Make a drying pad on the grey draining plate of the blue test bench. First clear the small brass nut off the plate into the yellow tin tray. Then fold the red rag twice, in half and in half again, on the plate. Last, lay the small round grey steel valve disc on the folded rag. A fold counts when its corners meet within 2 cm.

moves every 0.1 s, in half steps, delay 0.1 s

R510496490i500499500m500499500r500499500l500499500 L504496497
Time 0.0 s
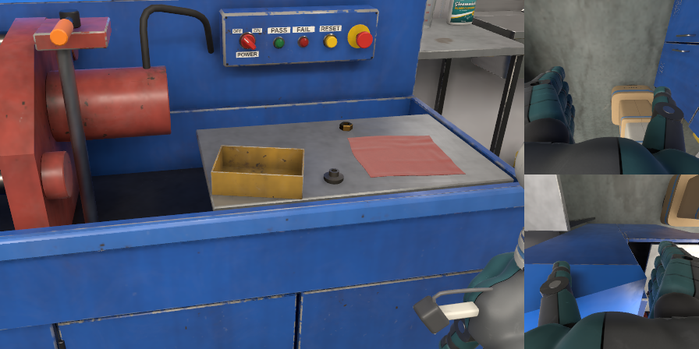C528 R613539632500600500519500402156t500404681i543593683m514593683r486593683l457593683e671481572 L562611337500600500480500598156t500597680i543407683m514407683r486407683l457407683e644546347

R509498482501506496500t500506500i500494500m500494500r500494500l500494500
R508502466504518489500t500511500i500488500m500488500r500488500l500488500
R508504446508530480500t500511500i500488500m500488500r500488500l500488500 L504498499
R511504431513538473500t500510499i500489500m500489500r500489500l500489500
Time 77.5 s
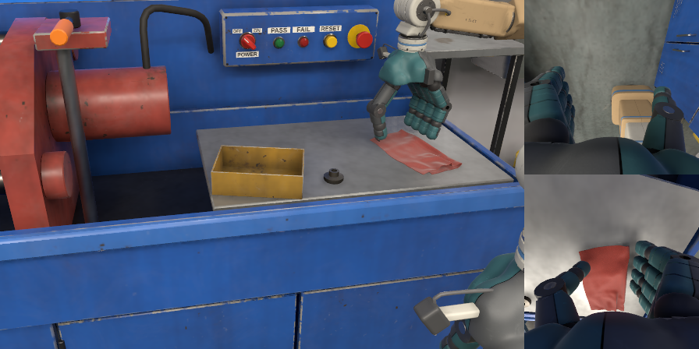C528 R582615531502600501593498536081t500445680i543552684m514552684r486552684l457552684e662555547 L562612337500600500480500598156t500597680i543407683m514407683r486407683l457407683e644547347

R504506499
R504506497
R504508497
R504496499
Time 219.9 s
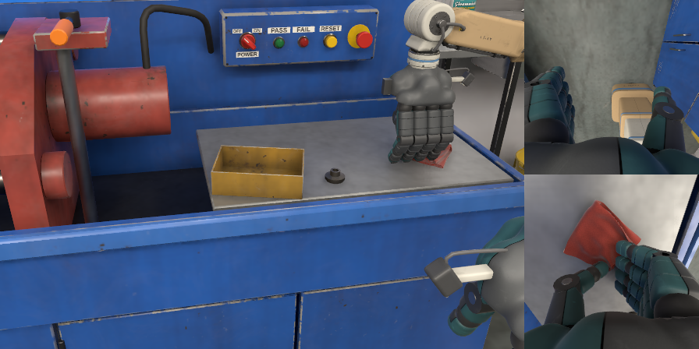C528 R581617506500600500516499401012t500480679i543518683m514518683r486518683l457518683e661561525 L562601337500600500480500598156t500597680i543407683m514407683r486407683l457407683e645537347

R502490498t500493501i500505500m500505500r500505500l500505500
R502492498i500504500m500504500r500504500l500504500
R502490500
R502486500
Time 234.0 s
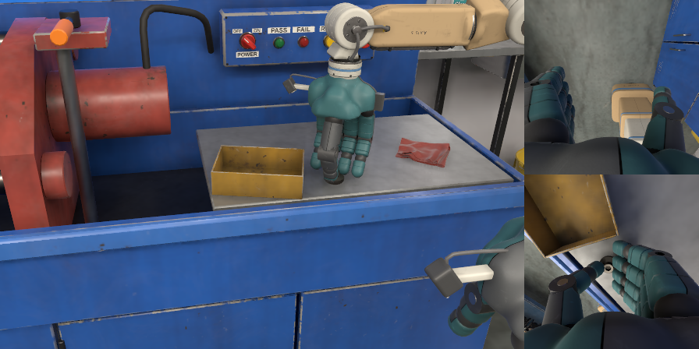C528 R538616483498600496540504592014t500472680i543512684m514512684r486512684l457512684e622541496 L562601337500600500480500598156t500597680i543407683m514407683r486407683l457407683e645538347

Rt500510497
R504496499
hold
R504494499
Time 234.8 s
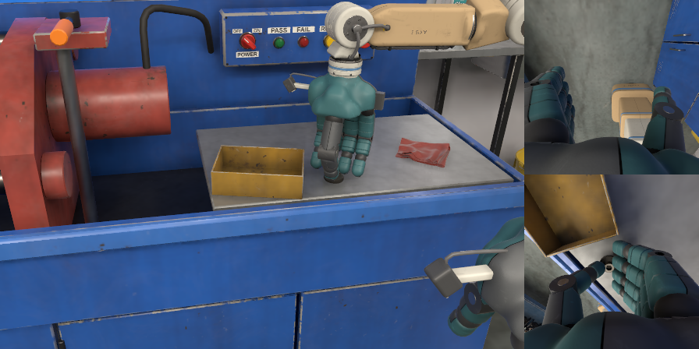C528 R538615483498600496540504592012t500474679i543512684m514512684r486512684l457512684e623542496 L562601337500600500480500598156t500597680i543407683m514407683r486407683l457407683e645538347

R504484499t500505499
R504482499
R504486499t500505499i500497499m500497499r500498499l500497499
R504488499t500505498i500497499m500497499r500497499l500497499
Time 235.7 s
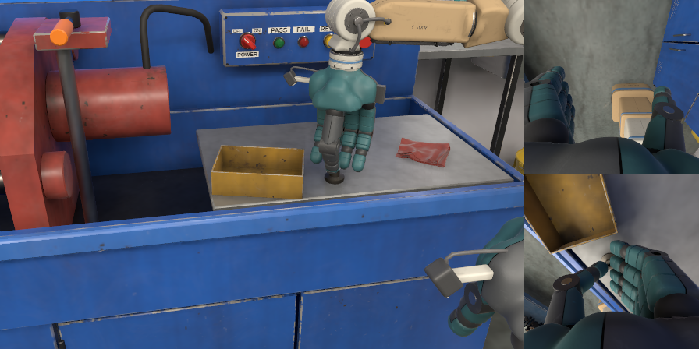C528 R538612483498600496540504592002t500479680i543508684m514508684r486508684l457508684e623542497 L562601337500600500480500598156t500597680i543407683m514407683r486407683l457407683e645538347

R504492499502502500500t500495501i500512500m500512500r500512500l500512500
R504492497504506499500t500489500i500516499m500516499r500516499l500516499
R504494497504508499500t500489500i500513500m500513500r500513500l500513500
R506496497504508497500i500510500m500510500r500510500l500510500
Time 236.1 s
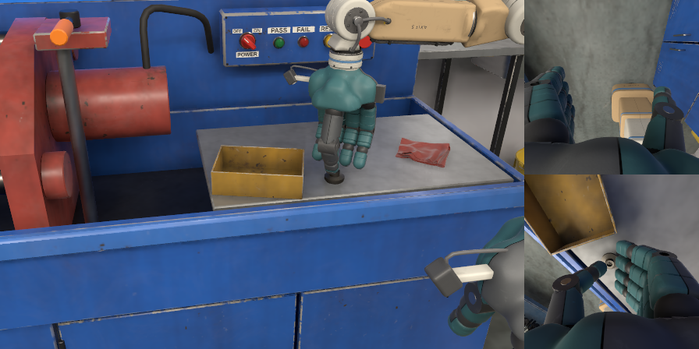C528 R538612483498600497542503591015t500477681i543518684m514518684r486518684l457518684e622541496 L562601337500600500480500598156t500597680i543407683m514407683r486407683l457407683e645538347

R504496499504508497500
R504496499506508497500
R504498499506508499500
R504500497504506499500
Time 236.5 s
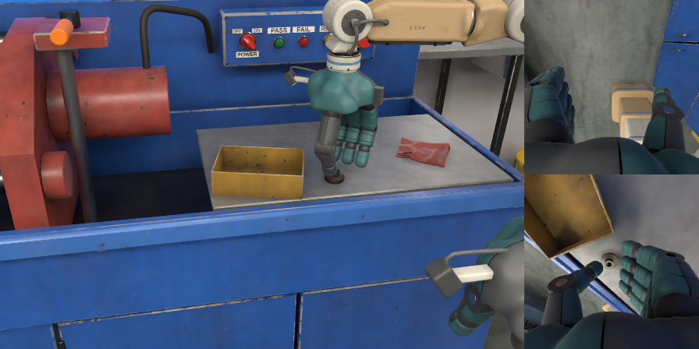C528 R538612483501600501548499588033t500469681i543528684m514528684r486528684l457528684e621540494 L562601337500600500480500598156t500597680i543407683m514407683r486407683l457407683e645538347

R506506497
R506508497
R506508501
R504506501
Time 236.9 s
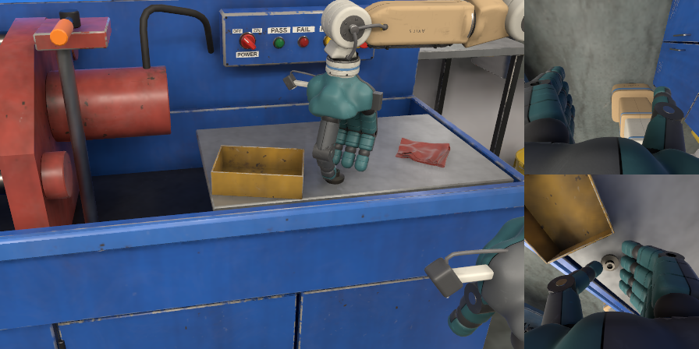C528 R538614482501600502550497587033t500469681i543528684m514528684r486528684l457528684e620539493 L562601337500600500480500598156t500597680i543407683m514407683r486407683l457407683e645538347

hold
hold
R506494499
hold
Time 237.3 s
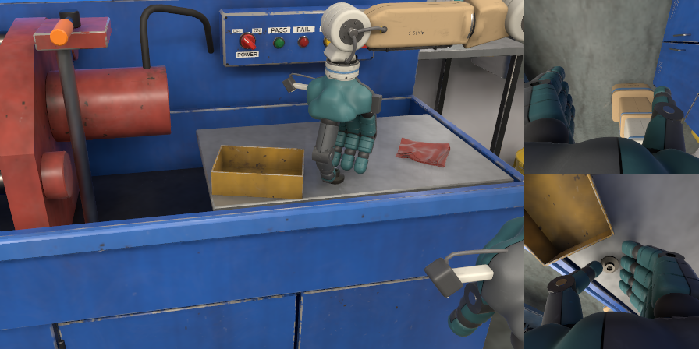C528 R538615483501600502550497587033t500469681i543528684m514528684r486528684l457528684e620539493 L562601337500600500480500598156t500597680i543407683m514407683r486407683l457407683e645538347

hold
R507496497
Rt500503500i500497500m500497500r500497500l500497500
R507496497t500506500i500495500m500495500r500495500l500495500
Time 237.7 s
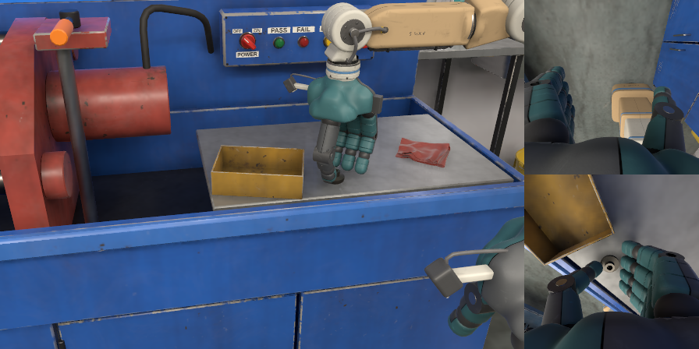C528 R538615482501600502550497587033t500469681i543528684m514528684r486528684l457528684e620539493 L562601337500600500480500598156t500597680i543407683m514407683r486407683l457407683e645538347

Ri500495500m500495500r500495500l500495500
Rt500505500i500495500m500495500r500495500l500495500
Rt500506500i500495500m500495500r500495500l500495500
Ri500495500m500495500r500495500l500495500
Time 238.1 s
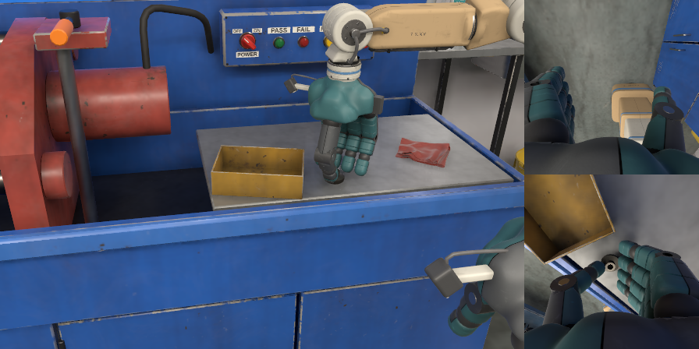C528 R539615482501600502550497587022t500474681i543522684m514522684r486522684l457522684e621540492 L562601337500600500480500598156t500597680i543407683m514407683r486407683l457407683e645538347

Rt500506500i500495500m500495500r500495500l500495500
Rt500506500i500495500m500495500r500495500l500495500
Rt500506500i500495500m500495500r500495500l500495500
Rt500500499i500494500m500500499r500494500l500494500
Rt500500499i500494499m500500499r500494499l500494499
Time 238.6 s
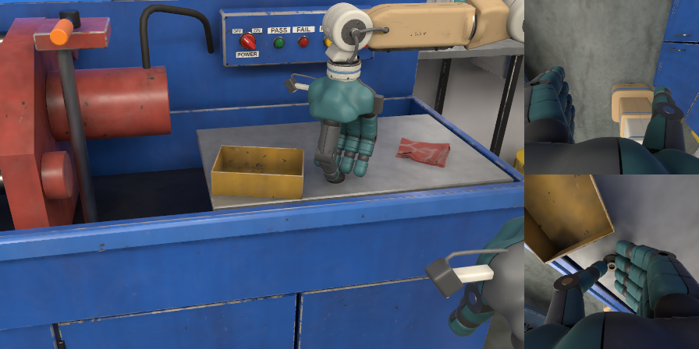C528 R539615482501600502550497587013t500478681i543517684m514517684r486517684l457517684e621540493 L562601337500600500480500598156t500597680i543407683m514407683r486407683l457407683e645538347

Ri500493499m500501499r500493499l500493499
Ri500493499r500493499l500493499
hold
Rt500502499i500493499r500493499l500493499
hold
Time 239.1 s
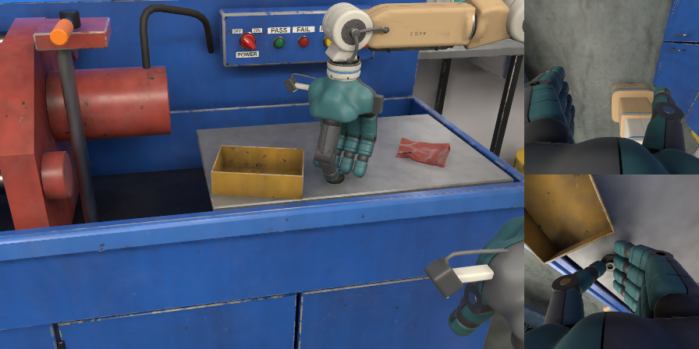C528 R539615482501600502550497587013t500476681i543514684m514515684r486514684l457514684e621540493 L562601337500600500480500598156t500597680i543407683m514407683r486407683l457407683e645538347

Rt500502499
Rt500504499i500498499m500498499r500498499l500498499
Rt500509497i500496498m500496498r500496498l500496498
Rt500513496i500495498m500495498r500495498l500495498
Ri500494498r500494498l500494498
Rt500513496
Rt500512496m500494498
hold
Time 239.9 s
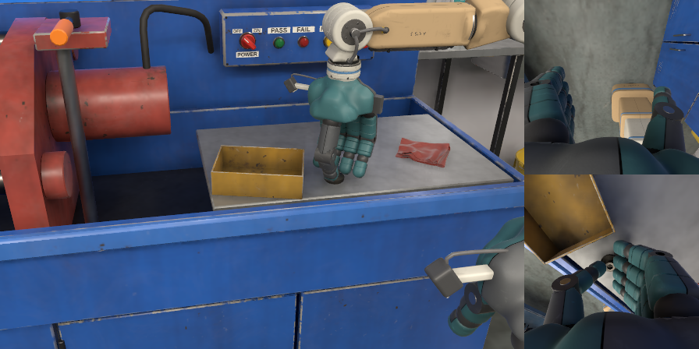C528 R539615482501600503550497587012t500476681i543514684m514514684r486514684l457514684e621540492 L562601337500600500480500598156t500597680i543407683m514407683r486407683l457407683e645538347

hold
Rt500506498i500497499m500497499r500497499l500497499
Rt500499500i500500499m500500499r500500499l500500499
Ri500501500m500501500r500501500l500501500
Rt500498500i500502500m500502500r500502500l500502500
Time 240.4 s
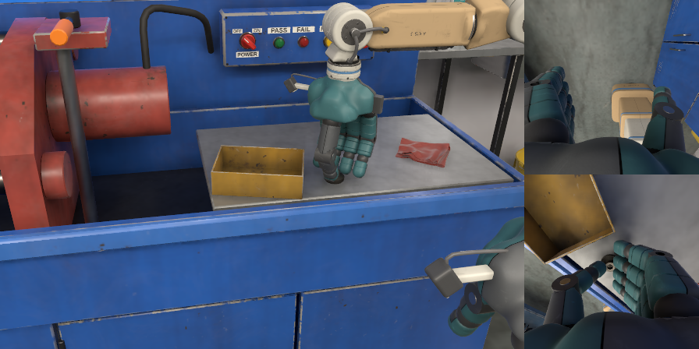C528 R539615482501600503550497587012t500476680i543514684m514514684r486514684l457514684e621540492 L562601337500600500480500598156t500597680i543407683m514407683r486407683l457407683e645538347

Rt500498500i500503500m500503500r500503500l500503500
Rt500497500i500503500m500504500r500503500l500503500
Rt500495500i500504500m500504500r500504500l500504500
hold
Rt500496500
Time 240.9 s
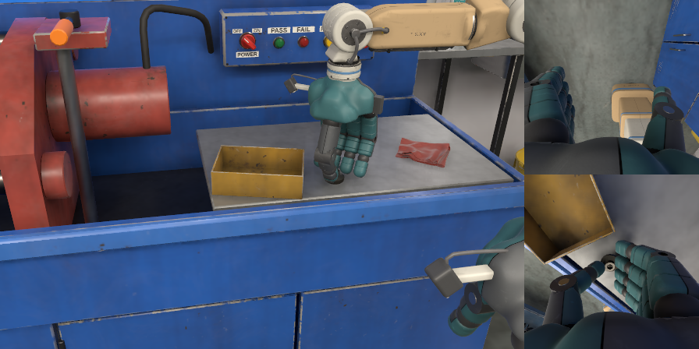C528 R539615482501600502550497587019t500473681i543518684m514518684r486518684l457518684e621540493 L562601337500600500480500598156t500597680i543407683m514407683r486407683l457407683e645538347

Rt500497500
hold
Rt500501500
Rt500502500i500503500m500503500r500503500l500503500
Rt500504500
Rt500505499i500502499r500502499l500502499
Rt500505499m500501499
Rt500503500
Rt500502500
hold
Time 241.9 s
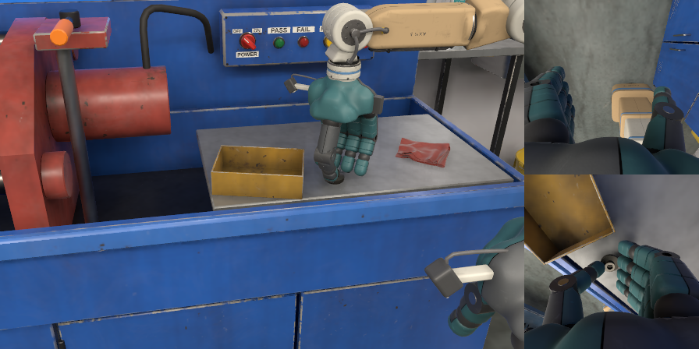C528 R539615482501600502550497587022t500474680i543522683m514522683r486522683l457522683e621540493 L562601337500600500480500598156t500597680i543407683m514407683r486407683l457407683e645538347

Rt500502500
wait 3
Rt500503500i500498500m500498500r500498500l500498500
R504496501t500505500i500496500m500496500r500496500l500496500
Ri500496500m500496500r500496500l500496500
Rt500505500i500496500m500496500r500496500l500496500
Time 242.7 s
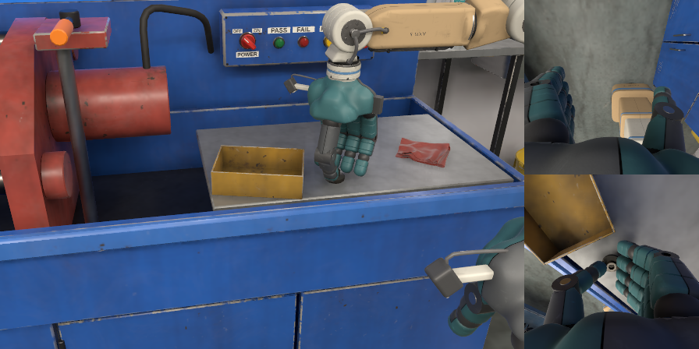C528 R538615482501600502550497587016t500477680i543520683m514520683r486520683l457520683e621540492 L562601337500600500480500598156t500597680i543407683m514407683r486407683l457407683e645538347

Rt500505500i500496500m500496500r500496500l500496500
Rt500499500i500495500m500501500r500495500l500495500
Rt500499500i500495500m500501500r500495500l500495500
Ri500494500r500494500l500494500
Ri500494500r500494500l500494500
Ri500494499r500494499l500494499
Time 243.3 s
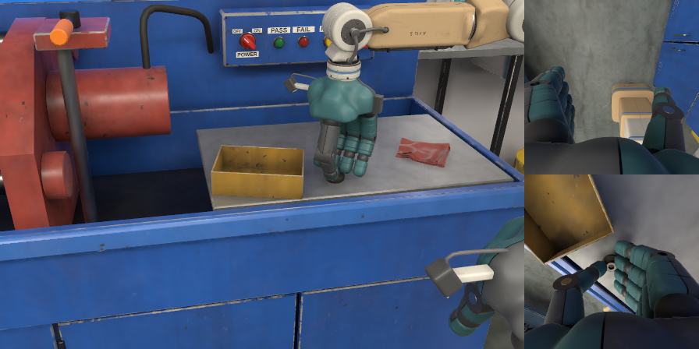C528 R539615482501600502550497587013t500477681i543516684m514516684r486516684l457516684e621540493 L562601337500600500480500598156t500597680i543407683m514407683r486407683l457407683e645538347

Ri500493499r500493499l500493499
Ri500493499r500493499l500493499
hold
Ri500493499r500493499l500493499
Rt500504499i500497499m500497499r500497499l500497499
Rt500508497i500496498m500496498r500496498l500496498
Rt500512496i500494498m500494498r500494498l500494498
Rt500513495i500494497m500494497r500494497l500494497
hold
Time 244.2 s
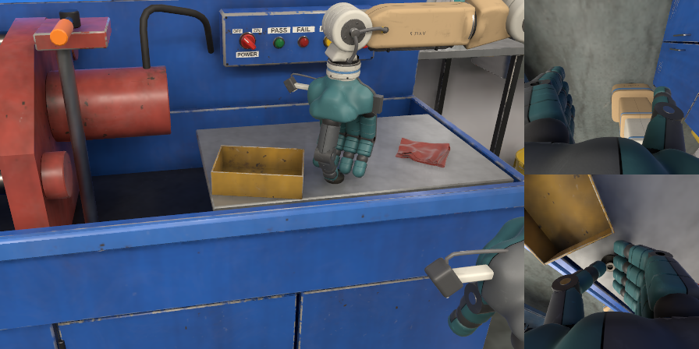C528 R538615482501600502550497587012t500476681i543514684m514514684r486514684l457514684e620540493 L562601337500600500480500598156t500597680i543407683m514407683r486407683l457407683e645538347

Rt500512496
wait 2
R506494499
R506490499
R506486499
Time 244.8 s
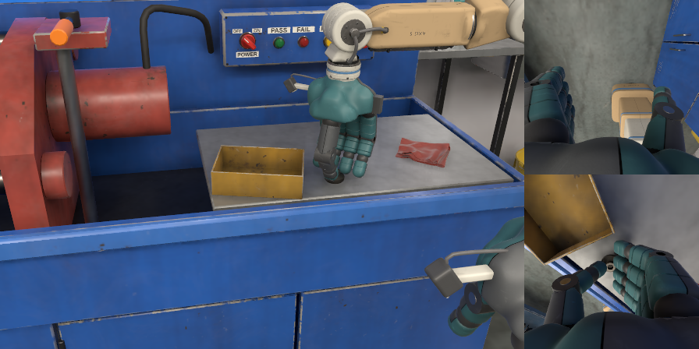C528 R539615482501600503550497587011t500477680i543514684m514514684r486514684l457514684e621540493 L562601337500600500480500598156t500597680i543407683m514407683r486407683l457407683e645538347

R504482499
R506482501t500505499i500498500m500498500r500498500l500498500
R504480501t500500501
R504486499t500500501
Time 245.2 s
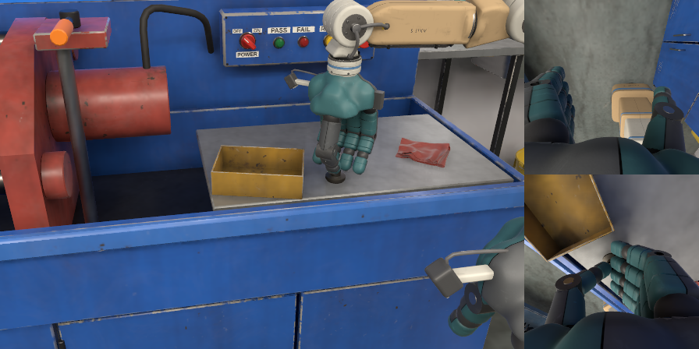C528 R539613482501600502550497587000t500486677i543509682m514509682r486509682l457509682e621540493 L562601337500600500480500598156t500597680i543407683m514407683r486407683l457407683e645538347

Rt500497502i500500501m500500501r500500501l500500501
Rt500500502i500498501m500498501r500498501l500498501
Rt500501502
R508492500500506500500t500495501i500508500m500508500r500508500l500508500
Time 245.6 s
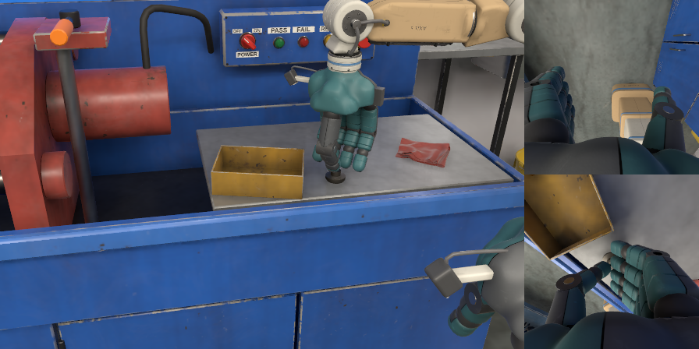C528 R539612482501600502550497587000t500485679i543508683m514508683r486508683l457508683e621540493 L562601337500600500480500598156t500597680i543407683m514407683r486407683l457407683e645538347

R517484503496526503500t500489501i500513500m500513500r500513500l500513500
R521480504494546503500t500484500i500516500m500516500r500516500l500516500
R521484504496556503500t500486500i500514500m500514500r500514500l500514500
R515488501500558500500t500490500i500511500m500511500r500511500l500511500
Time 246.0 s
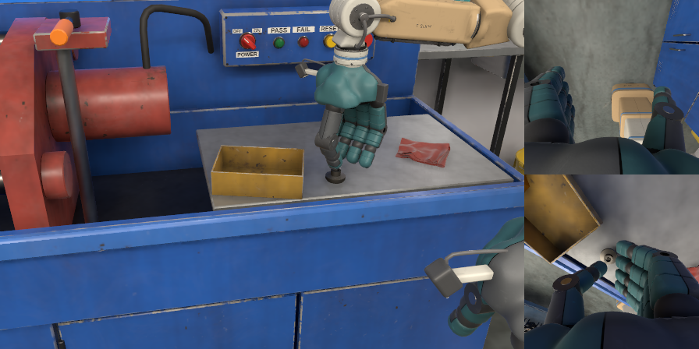C528 R541609483500600500569500572019t500475680i543521683m514521683r486521683l457521683e624543496 L562601337500600500480500598156t500597680i543407683m514407683r486407683l457407683e645538347

R512492500500558498500
R510490498500558500500i500503500m500503500r500503500l500503500
R510492500500558500500
R508494500500556500500
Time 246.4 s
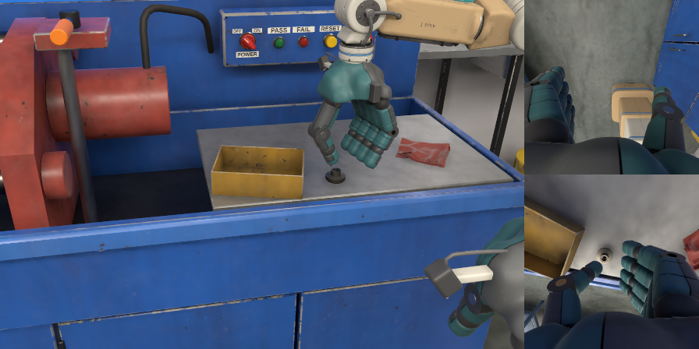C528 R543608483500600500594500535035t500468681i543529683m514529683r486529683l457529683e626545498 L562601337500600500480500598156t500597680i543407683m514407683r486407683l457407683e645538347

R504496499500556498500
R502496498499558496500
R499496496499558496500
R499496496499556496500
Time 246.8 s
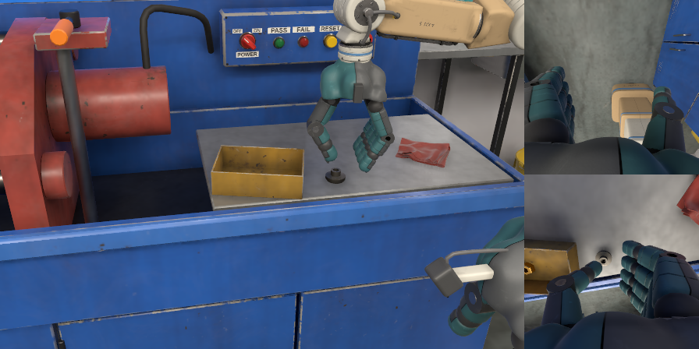C528 R543608483502600499600498492035t500468681i543529683m514529683r486529683l457529683e625544498 L562601337500600500480500598156t500597680i543407683m514407683r486407683l457407683e645538347

R497496496499556496500
R497496496499558496500
R497498496497558496500
R497498494497556496500
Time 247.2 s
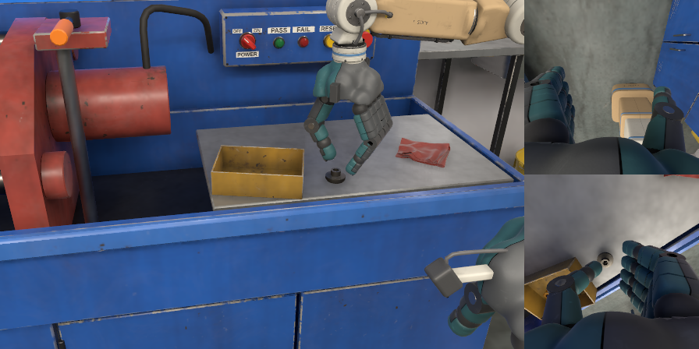C528 R542608482504600497586495450035t500468681i543529683m514529683r486529683l457529683e622541496 L562601337500600500480500598156t500597680i543407683m514407683r486407683l457407683e645538347

R493500497495556495500
R491500496493556495500
R489502496493556495500
R491508498493552497500
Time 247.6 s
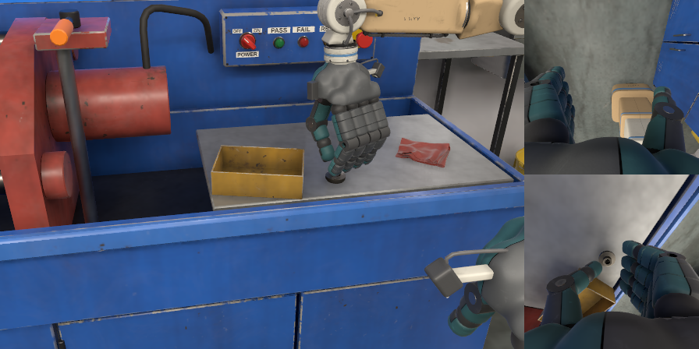C528 R539609481506599491557489418035t500468681i543529683m514529683r486529683l457529683e619537496 L562601337500600500480500598156t500597680i543407683m514407683r486407683l457407683e645538347

R496514499496536499500
R502516500498518500500
R504506497498506500500
hold
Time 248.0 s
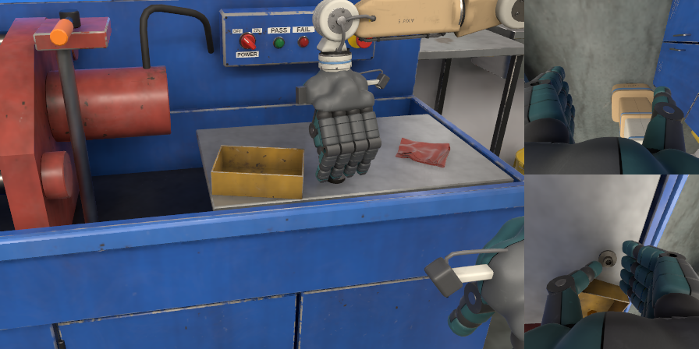C528 R537613481505599487536486408035t500468681i543529683m514529683r486529683l457529683e617534495 L562601337500600500480500598156t500597680i543407683m514407683r486407683l457407683e645538347

R506494499500500502500
R508494500
hold
hold
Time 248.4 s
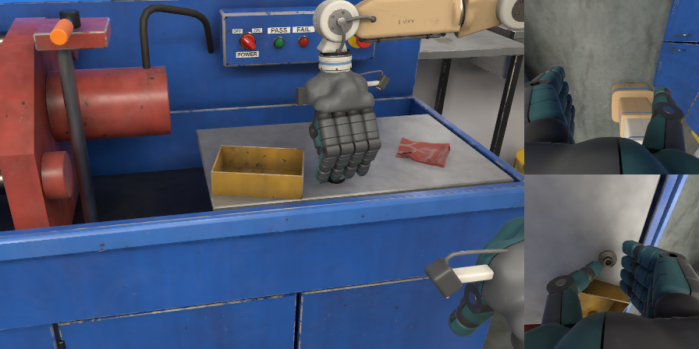C528 R537614481505599487536486408035t500468681i543529683m514529683r486529683l457529683e617534496 L562601337500600500480500598156t500597680i543407683m514407683r486407683l457407683e645538347

R511496504
R516500507
R516502507
R513502504
